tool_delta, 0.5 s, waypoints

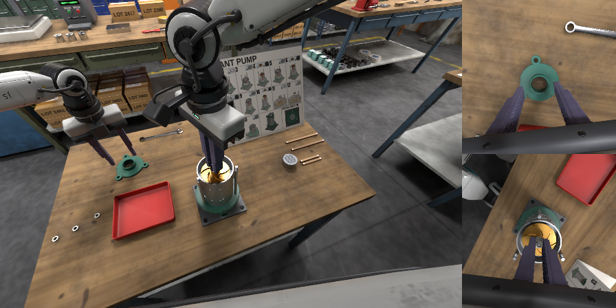R -38 329 243, 0 100 0, -68 0 73, 12. L -358 449 363, 0 100 0, 81 0 59, 56. Base. Head -7 50. Camera 512, 0 77 64, 100 0 0

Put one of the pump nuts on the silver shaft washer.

R500500499500500543514 L500500500500500500499 B500500500 E502499
